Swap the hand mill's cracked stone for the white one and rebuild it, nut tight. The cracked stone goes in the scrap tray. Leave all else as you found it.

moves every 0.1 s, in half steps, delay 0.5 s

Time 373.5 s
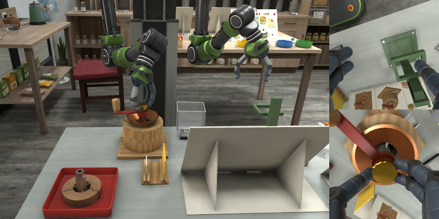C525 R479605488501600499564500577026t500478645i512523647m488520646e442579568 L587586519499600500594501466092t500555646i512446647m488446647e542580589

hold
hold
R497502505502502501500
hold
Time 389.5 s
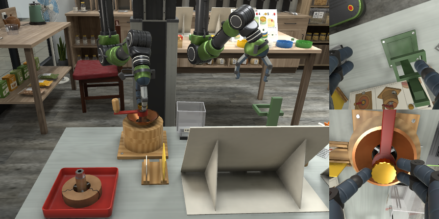C525 R479605489500600500479500598035t500473646i512526646m488526647e435580576 L587586520499600500594501466092t500555646i512446647m488446647e542580589

Rt500508498i500497499m500496499
Rt500513496i500494497m500493497
Rt500515495i500490497m500490497
Rm500490496
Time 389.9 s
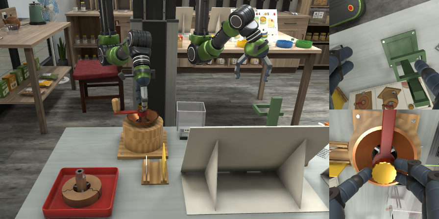C525 R479605489500600500479500598031t500474646i512522647m488521647e435580576 L587586519499600500594501466092t500555646i512446647m488446647e542580589

R498498503500506500500t500514496i500490497m500489497
R498498503500518500500
R496498502500532500500i500490497
R496498502500548500500t500515495i500490497m500489496
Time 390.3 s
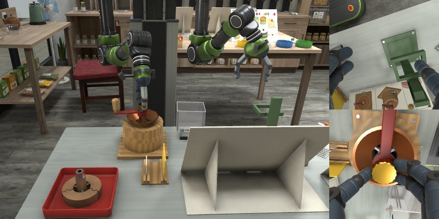C525 R479605489500600500479500598028t500476645i512522646m488520647e435580576 L587586519499600500594501466092t500555646i512446647m488446647e542580589

R496498502500558500500t500513496i500492498m500490497
R499498502500566500500t500512497i500493498m500492497
R499498502500570500500t500513496i500492498m500491497
R498498503500572500500t500515495i500491497m500489496
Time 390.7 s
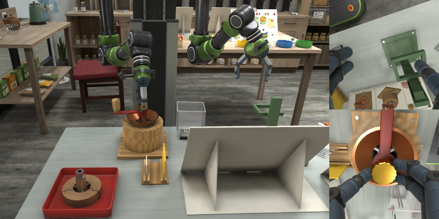C525 R479605489500600500485500599027t500476645i512521646m488520647e435580576 L587586519499600500594501466092t500555646i512446647m488446647e542580589

R498498503500572500500t500511497i500493498m500492497
R498496503500572500500
R498496503499568502500t500513496i500492498m500490497
R498498503501562503500t500512496i500493498m500491497
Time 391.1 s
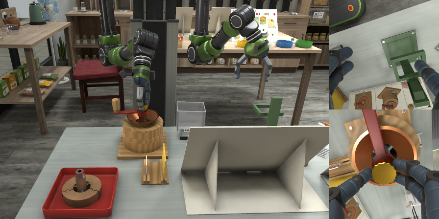C525 R479605489501600500518499598027t500476645i512521646m488520647e437580574 L587586519499600500594501466092t500555646i512446647m488446647e542580589

R498498503502552501500t500513496i500492498m500490497
R498498503502544501500t500515495i500491497m500489496
R500498504500532500500i500490497
R500498504500518500500
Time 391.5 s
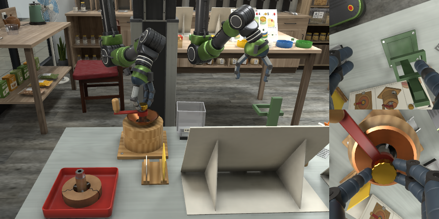C525 R479605489501600500557499582027t500476645i512521646m488520646e440579570 L587586519499600500594501466092t500555646i512446647m488446647e542580589

Rt500508498i500495499m500494499
Rt500500501i500501500m500500501
Rt500498500i500502500m500502500
Rt500497500i500503500m500503500
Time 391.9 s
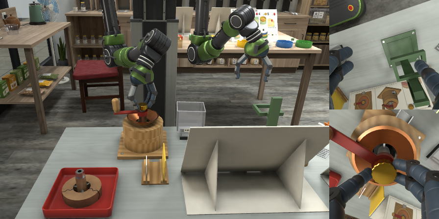C525 R479605489501600500579500561027t500476645i512521646m488520646e444578566 L587586519499600500594501466092t500555646i512446647m488446647e542580589

R499498502t500497499i500504500m500504499
Rt500495500i500506500m500508500
Ri500505500m500506500
Rt500499500i500504500
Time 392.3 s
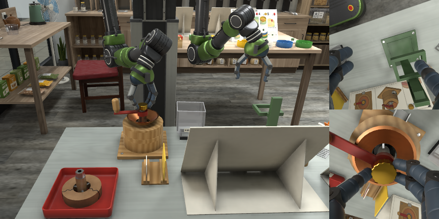C525 R479605489501600500583500556029t500475646i512521647m488521647e445578564 L587586519499600500594501466092t500555646i512446647m488446647e542580589

Rm500502500
Rt500501500
R499500502500488500500
R499500502500466500500
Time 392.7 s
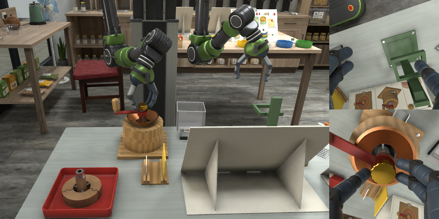C525 R479605489501600500582500557039t500470645i512526647m488526647e445578564 L587586520499600500594501466092t500555646i512446647m488446647e542580589

R498500503500434500500
R498498503500404500500
R498498503498384499500
R499498502498374499500
R499498502497382498500
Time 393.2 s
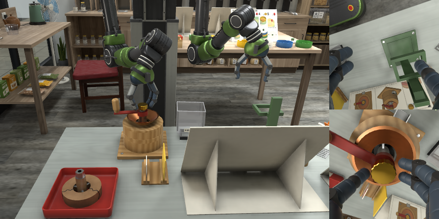C525 R479605489501600500580499560042t500470645i512529647m488529647e445578564 L587586520499600500594501466092t500555646i512446647m488446647e542580589

R498498499497402498500
R498498499497430498500
hold
R499500502
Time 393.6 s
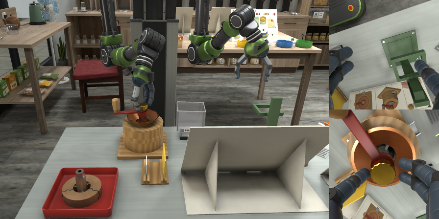C525 R479605489500600501536499593042t500470645i512529647m488529647e440579570 L587586520499600500594501466092t500555646i512446647m488446647e542580589

hold
hold
hold
Rt500505500i500495500m500495500
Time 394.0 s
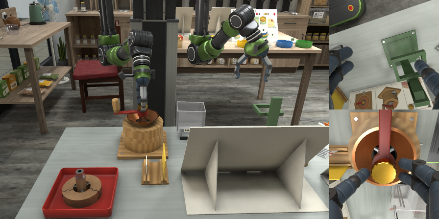C525 R479605489500600500483500599042t500470645i512529647m488529647e435580576 L587586520499600500594501466092t500555646i512446647m488446647e542580589

hold
Rt500505500i500495500m500495500
Rt500505500i500495500m500495500
Rt500500499i500495500m500495500
Rt500499500i500495500m500495500
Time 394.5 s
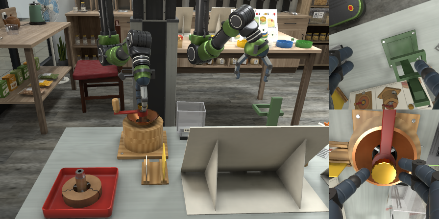C525 R479605489501600500479500598042t500470645i512529647m488529647e435580576 L587586520499600500594501466092t500555646i512446647m488446647e542580589

Rt500501500i500499500m500499500
Rt500508499i500497499m500497499
Rt500515496i500493498m500493498
Rt500518494i500489496m500489496
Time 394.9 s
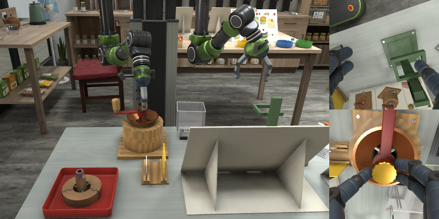C525 R479605489501600500480500598031t500475646i512523647m488523647e435580576 L587586519499600500594501466092t500555646i512446647m488446647e542580589

R498498503500506500500t500516494
R498498503500516500500t500511496i500491497m500492497
R498498503500532500500t500512496i500490497
R498498503500548500500t500514496i500490497m500491497
R496498502500560500500t500516495i500489497m500490497
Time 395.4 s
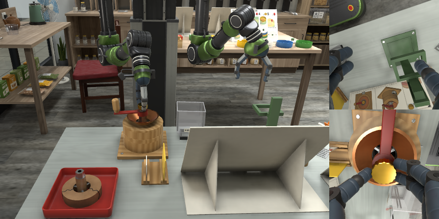C525 R479605489501600500480500598029t500476646i512522647m488521647e435580576 L587586520499600500594501466092t500555646i512446647m488446647e542580589

R496498502500566500500i500488497m500489497
R498498503500570500500
R498498503500572500500
R498498503500572500500
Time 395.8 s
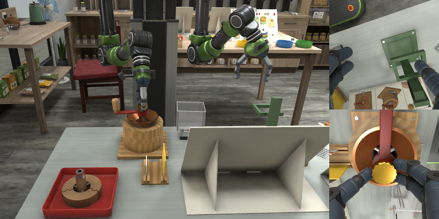C525 R479605489501600500488500599028t500476645i512521646m488520646e435580576 L587586519499600500594501466092t500555646i512446647m488446647e542580589

R498498503500572500500
R498498503502568501500
R500498504502562501500
R500498504502554501500
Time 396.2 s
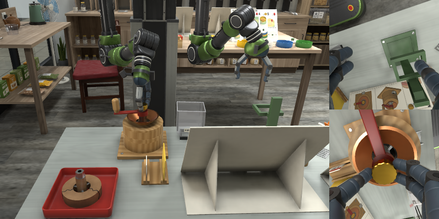C525 R479605489501600500524500597027t500476645i512521647m488520646e438579573 L587586519499600500594501466092t500555646i512446647m488446647e542580589

R498498503500544500500
R498498503500532500500
hold
Rt500508498i500494498m500494498
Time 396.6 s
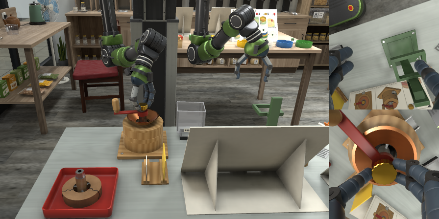C525 R479605489501600500561499579027t500476645i512520647m488520646e441579569 L587586519499600500594501466092t500555646i512446647m488446647e542580589

Rt500499500i500499500m500499500
Rt500498500i500502500m500501500
Rt500497500i500503500m500503500
R499498502t500497500i500504500m500504500
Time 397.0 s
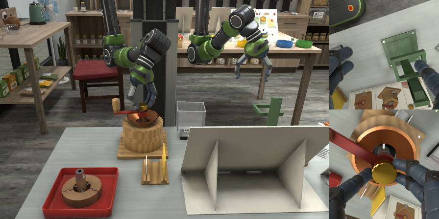C525 R479605489501600500580499559027t500476645i512520647m488520646e444578565 L587586519499600500594501466092t500555646i512446647m488446647e542580589

Rt500495500i500507500m500507500
Rt500496500
Rt500499500
hold
hold
